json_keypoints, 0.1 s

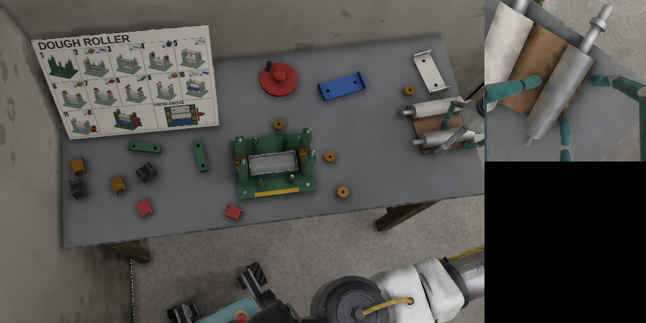R 239 -775 30, -1 0 -100, -96 29 1, 78, tips 0 -46 199, 39 23 200, -39 23 200. Base. Camera 108 -70 1179, 28 -14 -95, -46 -89 0
{"arm": {"points": [239.3, -775.2, 149.9, 285.6, -789.2, 29.7, 191.6, -760.9, 30.2], "thumb": [0.0, -45.8, 199.5], "index": [39.4, 22.8, 199.7], "middle": [-39.2, 22.6, 199.9]}, "base": [0.0, 0.0, 0.000]}

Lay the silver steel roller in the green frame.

{"arm": {"points": [239.1, -775.0, 148.3, 286.0, -789.1, 28.1, 191.5, -760.6, 28.4], "thumb": [0.0, -46.0, 199.5], "index": [39.7, 22.9, 199.7], "middle": [-38.6, 22.3, 199.8]}, "base": [0.0, 0.1, 0.000]}
